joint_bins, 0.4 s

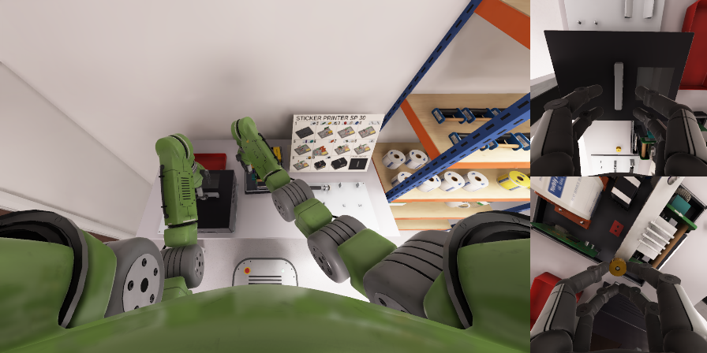R joints -30 30 22 45 139 119 -46, 559 75 113, 0 0 -100, -81 -58 0, 20, tips 19 -18 146, 18 17 146, -18 5 146, -18 -6 146. L joints 10 -37 80 69 120 147 -69, 413 254 183, 0 0 -100, 100 0 0, 46, tips 18 31 147, 18 -31 146, -18 -31 147, -18 31 146. Torso joints 847. Base. Head 0 60. Camera 102 1 827, 50 0 -87, 0 -100 0

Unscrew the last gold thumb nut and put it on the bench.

128 121 137 126 128 129 71 9 128 128 128 128 128 128 128 128 128 128 128 128 128 128 128 128 128 128 128 94 128 128 128 128 128 128 128 128 128 128 128 128 128 128 128 128 128 128
